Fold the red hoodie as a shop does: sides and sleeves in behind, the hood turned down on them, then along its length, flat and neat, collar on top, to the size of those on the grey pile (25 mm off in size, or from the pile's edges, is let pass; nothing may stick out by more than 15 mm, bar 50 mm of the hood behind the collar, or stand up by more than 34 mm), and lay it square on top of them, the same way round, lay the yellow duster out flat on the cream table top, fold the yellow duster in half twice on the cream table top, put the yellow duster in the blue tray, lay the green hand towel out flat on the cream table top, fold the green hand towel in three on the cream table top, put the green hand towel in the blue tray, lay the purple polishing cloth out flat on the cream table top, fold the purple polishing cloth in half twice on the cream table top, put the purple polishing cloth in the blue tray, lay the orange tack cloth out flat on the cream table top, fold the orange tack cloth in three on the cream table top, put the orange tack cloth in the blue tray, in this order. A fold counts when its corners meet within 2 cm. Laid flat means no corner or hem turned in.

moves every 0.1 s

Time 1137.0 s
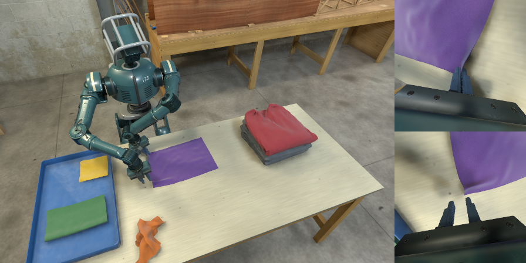C544 R435769431520598506593479531026e356712460 L427782487537593508412537470002e468689495

hold
R500500500
R501501500500500501483
R507506501499500504500
R513511502498500507500
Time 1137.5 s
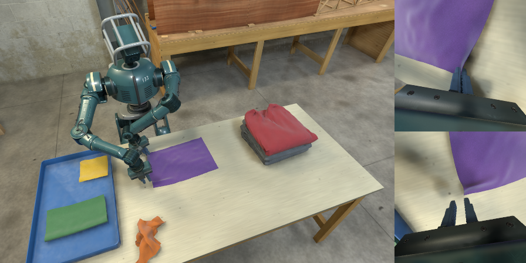C544 R436770431517598505593482531015e359712460 L427782487537593508412537470002e468689495

R516514502497499508500
R517515502497499509500
R516515502497500509500
R515514501497500508500
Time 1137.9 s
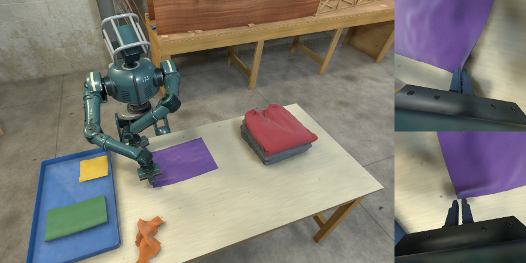C544 R443777432504600501595496532009e373712463 L427782487537593508412537470002e468689495

R511512501499500505500
R506511501
R503511500
R503511500
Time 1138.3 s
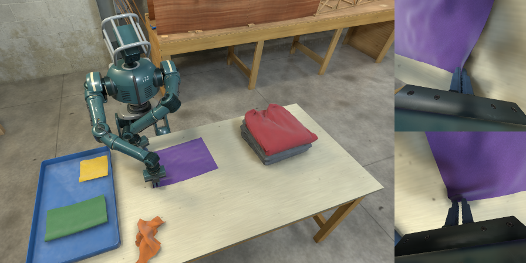C544 R446781432499600500595500532009e381714465 L427782487537593508412537470002e468689495

R502507501
hold
R500500500499500500497
hold
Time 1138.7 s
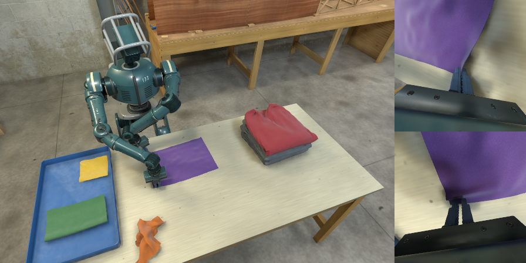C544 R447784432499600500595501532009e382715466 L427782487537593508412537470002e468689495

hold
R500500499500500500508
hold
hold
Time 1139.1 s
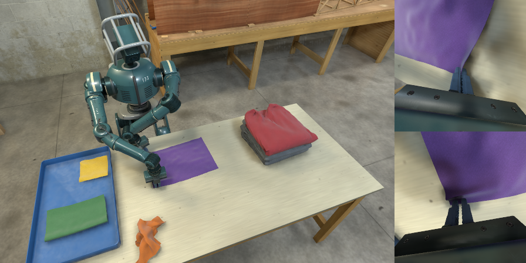C544 R447784432499600500595501532009e382715466 L427782487537593508412537470002e468689495

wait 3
R500501500
R500501500500500500497
R500501500
hold
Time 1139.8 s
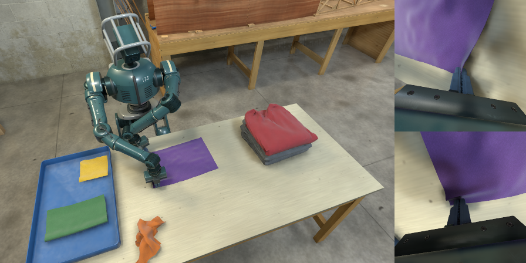C544 R447784432499600500595501532002e382715466 L427782487537593508412537470002e468689495

R500500500500500500507
hold
hold
hold
hold
